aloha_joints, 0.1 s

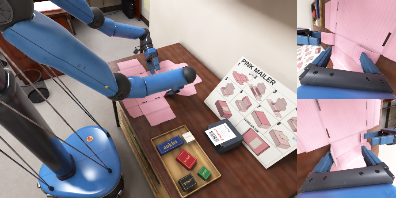R joints -1 26 59 38 -85 -1, 587 -70 81, 1 61 -79, 2 79 61, 90. L joints 5 36 31 51 -80 -22, 592 90 57, -1 -77 -64, 1 64 -77, 89. Torso joints 749. Base. Camera 171 -642 764, 30 58 -76, 90 -44 3
[0.088, 0.620, 0.545, 0.887, -1.391, -0.381, 0.95, -0.021, 0.455, 1.027, 0.655, -1.477, -0.022, 0.96, 0.749, 0.000, 0.000, 0.000]

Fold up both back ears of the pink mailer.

[0.089, 0.630, 0.515, 0.890, -1.382, -0.394, 0.96, -0.018, 0.478, 0.916, 0.826, -1.424, -0.104, 0.96, 0.748, 0.000, 0.000, 0.000]
